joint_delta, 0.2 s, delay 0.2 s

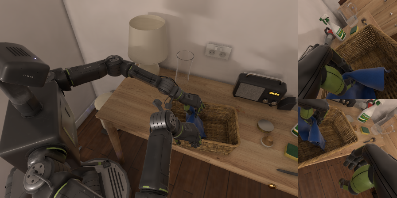R joints 106 53 -92 112 -110 79 -117, 511 -213 222, -1 -1 -100, 100 -5 -1, 30, tips 14 25 124, 21 69 125, 4 70 125, -13 70 122, -27 72 109. L joints 87 11 -91 66 59 -38 37, 665 -71 145, 26 -18 -95, -79 53 -31, 3, tips 15 -28 123, 21 -47 124, 3 -46 125, -12 -47 121, -28 -88 110. Torso joints 330. Camera 263 -506 863, 23 64 -73, 93 -36 -3

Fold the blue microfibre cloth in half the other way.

R499500499501499499501501t500500500i500500500m500500500r500500500l500500500 L561476513456638408405497t504463483i497522488m502510494r500499500l500499500 T501
